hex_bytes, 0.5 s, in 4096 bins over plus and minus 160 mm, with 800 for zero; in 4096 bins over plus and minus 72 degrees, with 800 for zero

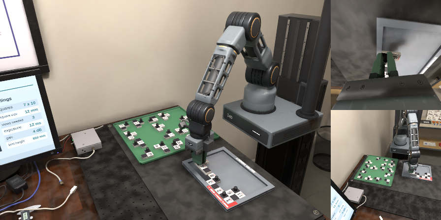R 98 596 784, 0 100 -1, 72 1 69, 11. Base. Camera 1441, -2 45 89, 100 4 0

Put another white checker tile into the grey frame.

7FB7F88DD800800800FFF800800800
